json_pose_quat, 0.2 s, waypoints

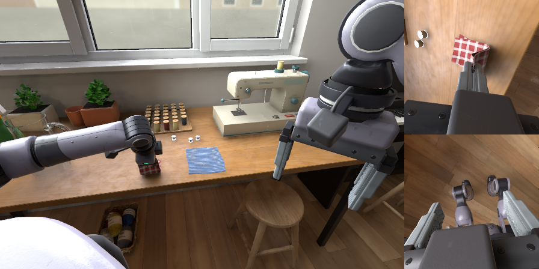R 403 27 1015, 0 0 -100, 0 -100 0, 94. L 441 475 824, 38 37 -85, -61 -60 -53, 3. Camera 132 51 1229, 70 49 -52, 57 -82 0
{"right": {"position": [0.403, 0.027, 1.015], "rotation": [0.000, -1.000, 0.000, 0.000], "gripper": 0.094}, "left": {"position": [0.441, 0.475, 0.824], "rotation": [0.253, -0.887, 0.372, -0.106], "gripper": 0.003}}

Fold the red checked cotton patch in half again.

{"left": {"position": [0.449, 0.483, 0.824], "rotation": [0.198, -0.901, 0.378, -0.081], "gripper": 0.005}}
